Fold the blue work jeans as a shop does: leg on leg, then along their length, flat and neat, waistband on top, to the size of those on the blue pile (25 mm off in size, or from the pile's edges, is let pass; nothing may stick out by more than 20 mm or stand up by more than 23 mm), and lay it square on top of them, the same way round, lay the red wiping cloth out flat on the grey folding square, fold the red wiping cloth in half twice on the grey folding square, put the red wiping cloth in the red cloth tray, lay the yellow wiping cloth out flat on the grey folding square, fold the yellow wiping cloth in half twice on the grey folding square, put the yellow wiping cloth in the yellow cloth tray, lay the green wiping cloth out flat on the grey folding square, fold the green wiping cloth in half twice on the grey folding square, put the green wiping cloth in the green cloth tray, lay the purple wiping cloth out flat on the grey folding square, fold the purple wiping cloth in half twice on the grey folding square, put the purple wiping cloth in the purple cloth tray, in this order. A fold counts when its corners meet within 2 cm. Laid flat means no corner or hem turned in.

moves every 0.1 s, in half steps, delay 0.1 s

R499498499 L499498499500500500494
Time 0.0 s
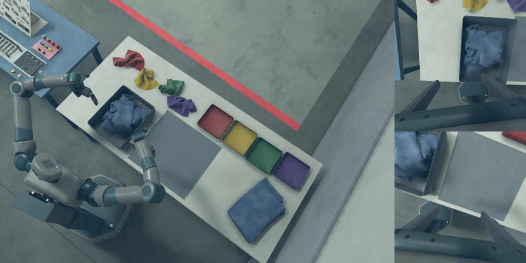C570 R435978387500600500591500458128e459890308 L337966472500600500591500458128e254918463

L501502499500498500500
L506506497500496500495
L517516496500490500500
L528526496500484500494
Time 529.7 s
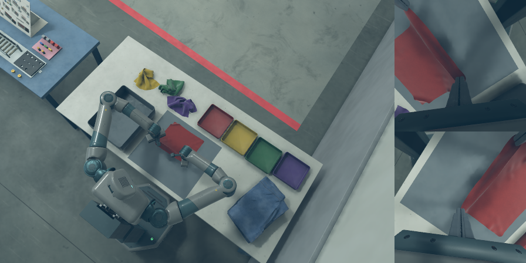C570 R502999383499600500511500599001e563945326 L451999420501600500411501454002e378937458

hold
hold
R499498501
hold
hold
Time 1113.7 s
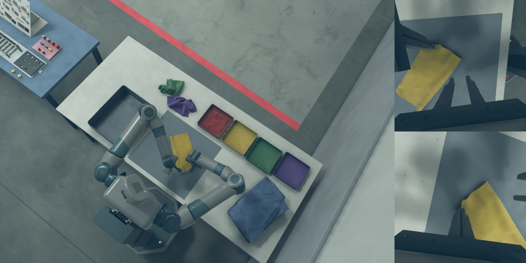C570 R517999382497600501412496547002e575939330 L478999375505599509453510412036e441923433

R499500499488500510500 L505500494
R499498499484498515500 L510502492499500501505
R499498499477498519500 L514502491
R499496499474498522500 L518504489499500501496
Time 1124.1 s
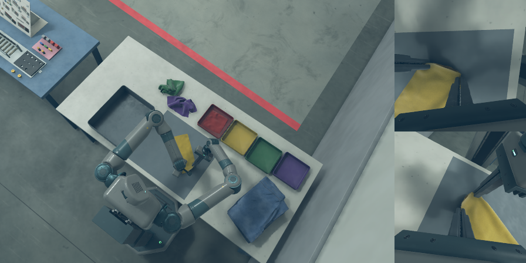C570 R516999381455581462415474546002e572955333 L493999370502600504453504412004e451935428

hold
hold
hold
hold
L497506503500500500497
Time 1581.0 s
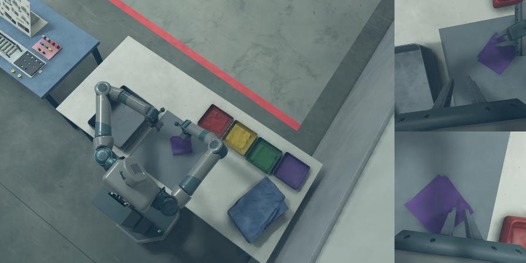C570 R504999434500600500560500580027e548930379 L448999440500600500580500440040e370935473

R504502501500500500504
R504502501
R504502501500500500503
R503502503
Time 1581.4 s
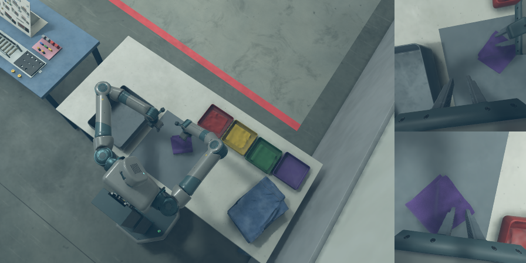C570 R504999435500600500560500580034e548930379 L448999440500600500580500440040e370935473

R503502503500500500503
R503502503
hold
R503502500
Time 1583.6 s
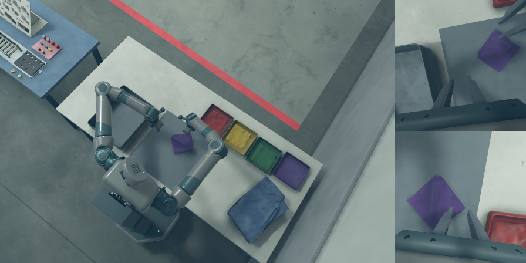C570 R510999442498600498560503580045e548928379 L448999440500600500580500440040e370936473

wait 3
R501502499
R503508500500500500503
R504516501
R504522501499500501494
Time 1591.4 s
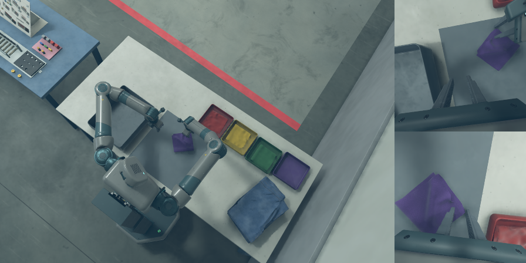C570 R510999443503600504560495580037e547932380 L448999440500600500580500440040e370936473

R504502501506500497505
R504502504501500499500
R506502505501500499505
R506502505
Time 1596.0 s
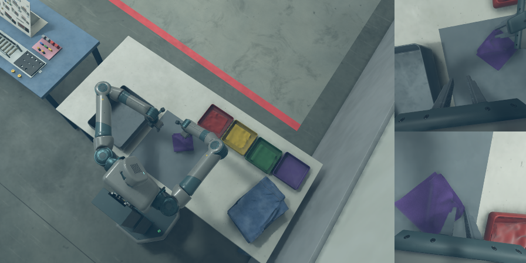C570 R510999442508599509559488580025e549931379 L448999440500600500580500440040e370936473

R494486492488500510500
R494488492489500509500
R494488492490500508500
R495488490490500508500
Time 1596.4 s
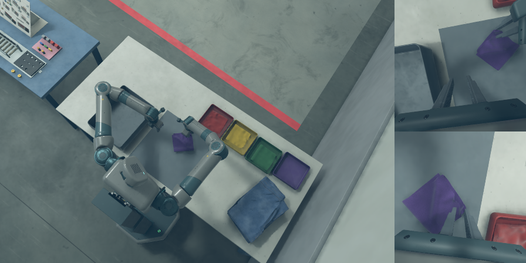C570 R509999441502600502560497580025e550933378 L448999440500600500580500440040e370935473

R495486487492500506500
R495488490493500505500
R495490490494500503500
hold
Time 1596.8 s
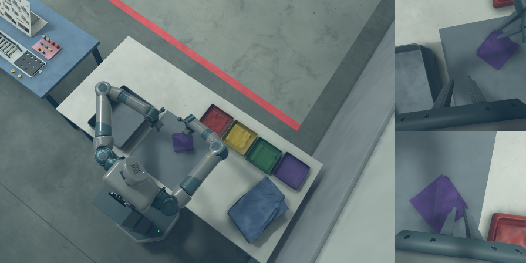C570 R508999440498600497560503580025e550933378 L448999440500600500580500440040e370935473

hold
R498496496
hold
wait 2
R499500499503500500503
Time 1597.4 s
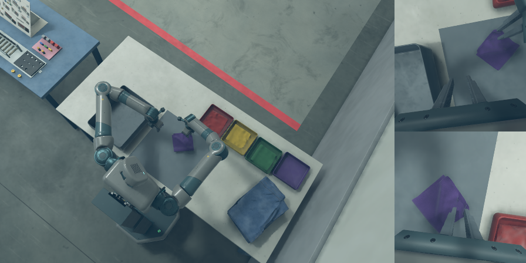C570 R507999439497600496560505580025e550933378 L448999440500600500580500440040e370936473

R499504499503500500496e496502504
R499506499504500498500
R499508499
R499508499503500497500
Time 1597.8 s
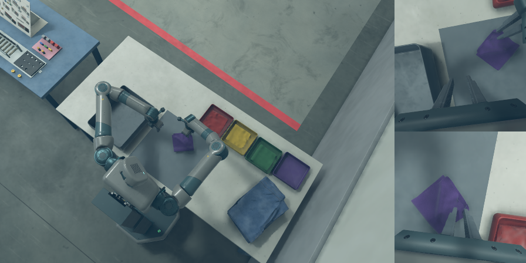C570 R507999439497600497560504580021e550933378 L448999440500600500580500440040e370935473

R501510499503500497496
R501510499506500497500
R501510499506500497500
R501512499507500495500
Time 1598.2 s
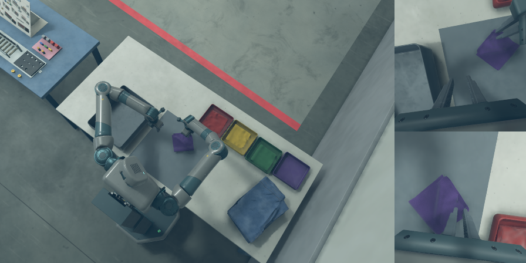C570 R507999440499600498560502580017e549933378 L448999440500600500580500440040e370935473

R501512499508500494500
R500514500511500491500
R501512501514500491497
R503508500512500492500
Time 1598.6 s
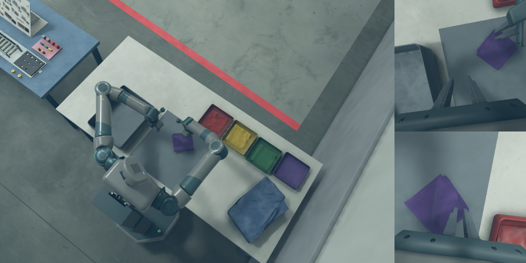C570 R507999440502600502560497580017e549933379 L448999440500600500580500440040e370935473

R503506500510500495500
R501502499506500497500
hold
hold
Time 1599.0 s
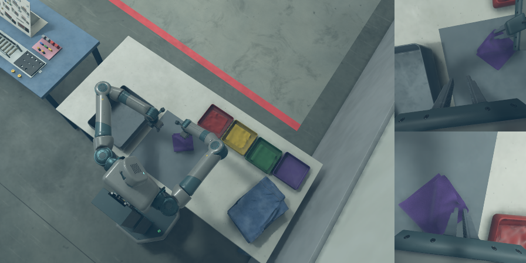C570 R507999440506600508560490580014e549932379 L448999440500600500580500440040e370935473

hold
hold
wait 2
R503502497507500495505e493494505
R503500497511500491503
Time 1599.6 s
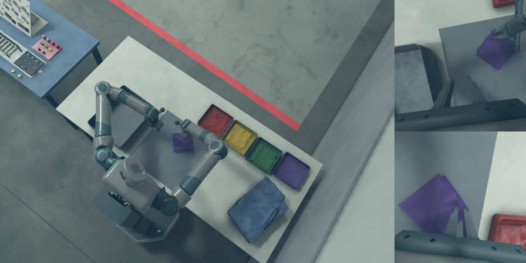C570 R508999440506599508560490580016e549932379 L448999440500600500580500440040e370935473

R503500497518500486500
R503500497520500483503e497500503
R501500499519500485500
R501502499515500489504
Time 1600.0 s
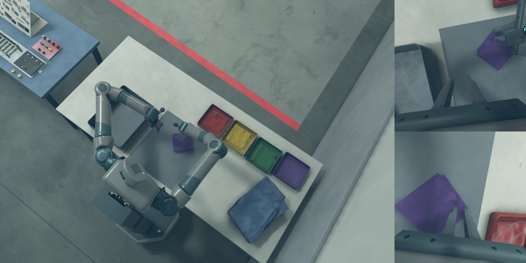C570 R508999440513598517558479578020e548929379 L447999440500600500580500440040e370936473

R501502499
R501504499504500498504
R504504501
R503504503499500501504
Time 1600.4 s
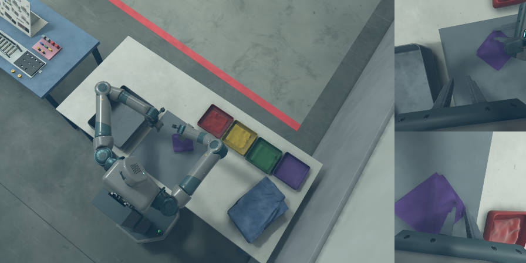C570 R508999441516596522558473577027e548929379 L448999440500600500580500440040e370935473

R504504504
R504506504499500501505
R506506505496500502500
R506508503493500505505
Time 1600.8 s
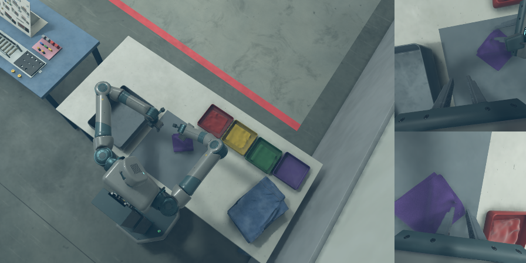C570 R509999442515597521558474577035e548929379 L448999440500600500580500440040e370935473

R507508504490500508500
R506508503489500509504
R506506503490500508500
R504506501492500506500
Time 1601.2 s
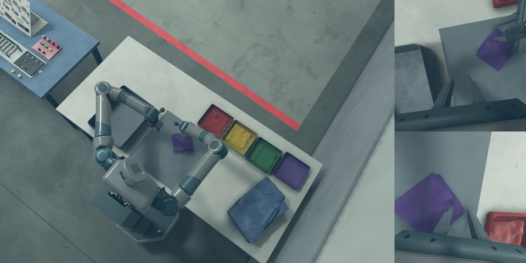C570 R509999443511598516559481579044e548930379 L448999440500600500580500440040e370935473

hold
hold
hold
hold
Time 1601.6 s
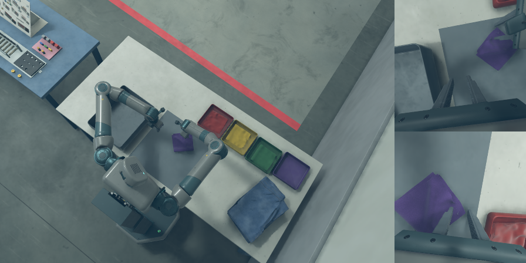C570 R509999443509599513559484579044e549932379 L448999440500600500580500440040e370935473

hold
R503502497506500497500
R503500497510500492503
R503498497516500488500e489486506
R501498496520500483496
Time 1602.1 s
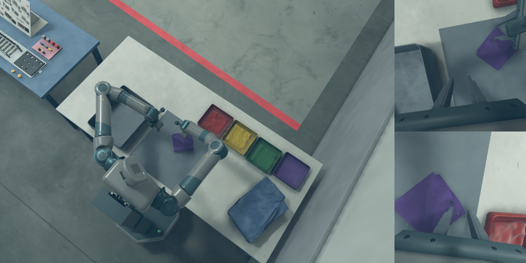C570 R510999443511598515559481579047e549931379 L448999440500600500580500440040e370935473

R500500494523500483500e492494506
R498500493522500485490e496510504
R497502492521500486500
R495504490516500488494
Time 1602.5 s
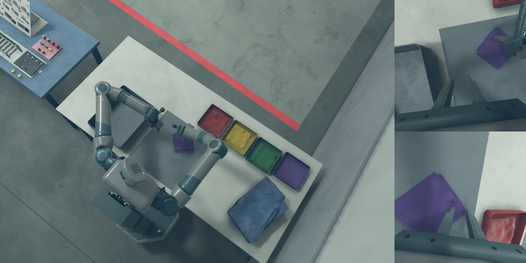C570 R510999443519595526557468576035e548929379 L448999440500600500580500440040e370935473

R494506489515500489500
R495504490512500490500
R495508490503500497500
R497512492489500506500
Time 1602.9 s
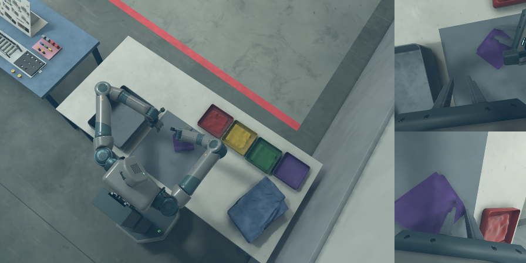C570 R509999442525591533554458573028e547930380 L448999440500600500580500440040e370936473

R498514493477500517500
R500516494467500524500
R501516496463500529500
R500516497462500530500
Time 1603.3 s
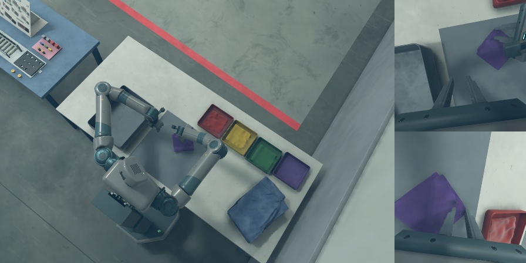C570 R509999441518596523557471577028e548930379 L448999440500600500580500440040e370936473

R500514497463500529500
R500512497466500526500e499540504
R498510496473500521500
R498506496480500517500
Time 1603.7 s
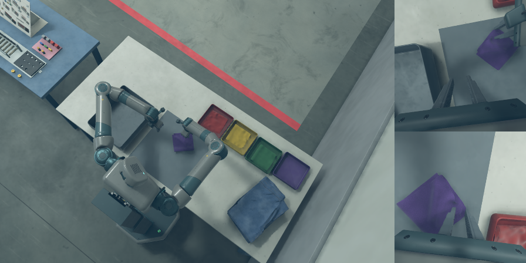C570 R509999442503600504560495580029e549934379 L448999440500600500580500440040e370936473

hold
hold
hold
hold
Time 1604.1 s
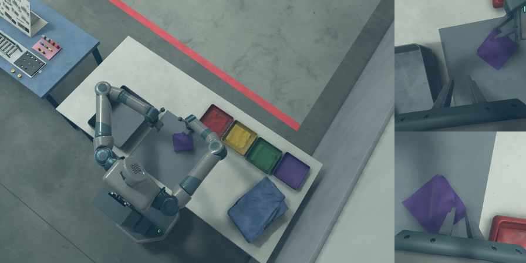C570 R509999442498600497560504580029e549937379 L448999440500600500580500440040e370935473

hold
R500504497499500501497
R500504497499500501496
hold
hold
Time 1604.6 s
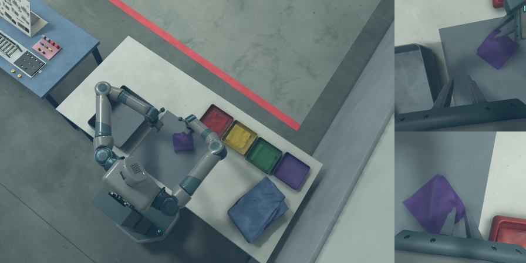C570 R509999442497600497560504580025e549937379 L448999440500600500580500440040e370935473

hold
R500504497
R501504499
hold
R501504499499500501497
R501504499499500501496
hold
R501504499
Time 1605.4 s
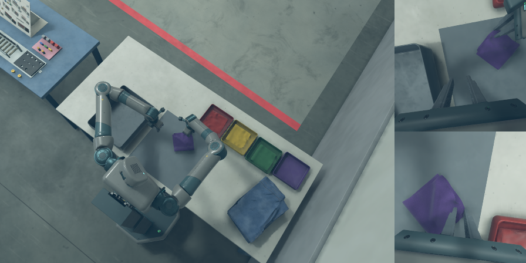C570 R509999442497600496560505580021e549938379 L448999440500600500580500440040e370935473

hold
hold
R501504499
hold
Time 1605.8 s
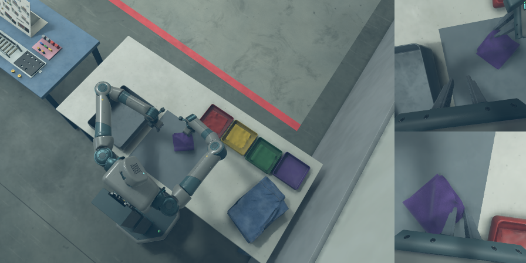C570 R509999442497600496560505580021e548938379 L448999440500600500580500440040e370935473

hold
R500504497
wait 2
R500502497507500495500
R500500497515500489500
R501498496526500480500
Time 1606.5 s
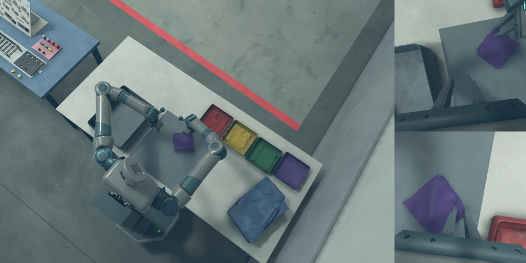C570 R509999442498600498560503580021e548938379 L448999440500600500580500440040e370935473

R501496496533500476500
R500494497533500476500e490458505
R500492497529500480506
R500492497
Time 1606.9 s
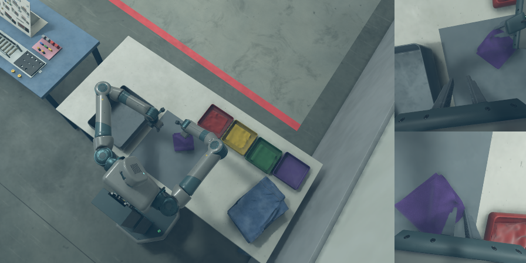C570 R509999442510599513559483579022e548931379 L447999440500600500580500440040e370935473

R501494499507498495505
R504494501
R506496505499500501500
R507496507497500503500
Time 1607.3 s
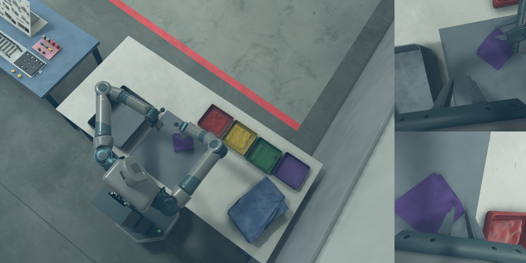C570 R510999443513597518558478578032e548929379 L448999440500600500580500440040e370935473

R507496507494500503500
R510496507493500505500
R512498508492500506505
R513498509490500508500
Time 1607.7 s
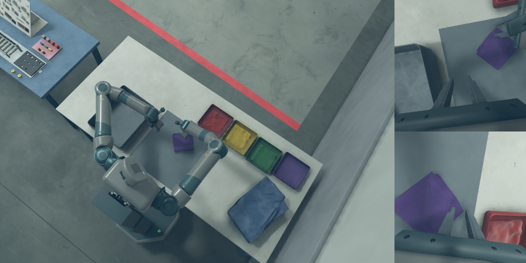C570 R511999444512598515559481579032e548929379 L448999440500600500580500440040e370935473

R513500509490500508500
R512500511490500508497
R509500511490500508500
R509500511490500508500
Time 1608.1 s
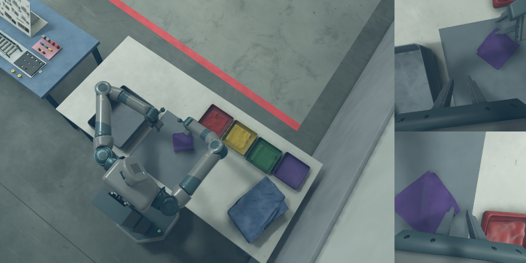C570 R513999446507599510559488580034e548931379 L448999440500600500580500440040e370935473

R509498511492500506500
R509500508495500506500
R507502507496500504500
hold
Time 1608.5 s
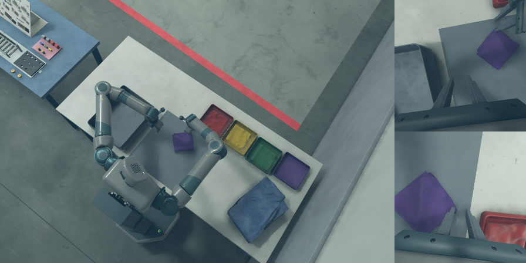C570 R514999448504600505560493580034e548934380 L448999440500600500580500440040e370935473

R504504501
R500504500
R501506499
R500506497
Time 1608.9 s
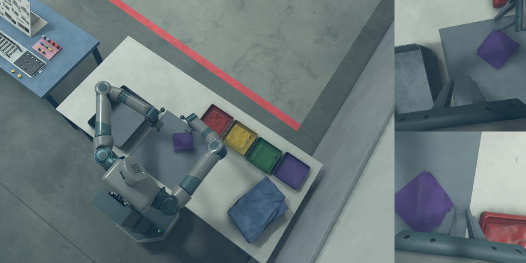C570 R515999449503600504560495580034e548936380 L448999440500600500580500440040e370935473

Re492504506
hold
hold
hold
